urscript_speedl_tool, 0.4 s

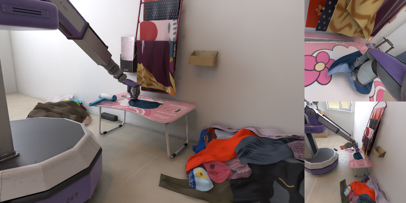R -99 329 1340, 16 99 -2, 98 -16 -8, 0, tips 15 36 121, 25 50 120, 5 52 124, -13 48 119, -28 50 106. Camera 622, 1 26 97, 100 -3 0

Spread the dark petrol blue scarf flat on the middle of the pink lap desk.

speedl(in_tool([-0.005, 0.001, 0.040, 0.00, 0.00, 0.00]), a=5)
rq_move(255)
set_thumb([0.000, 0.000, 0.000])
set_index([0.000, 0.000, 0.000])
set_middle([0.000, 0.000, 0.000])
set_ring([0.000, 0.000, 0.000])
set_little([0.000, 0.000, 0.000])
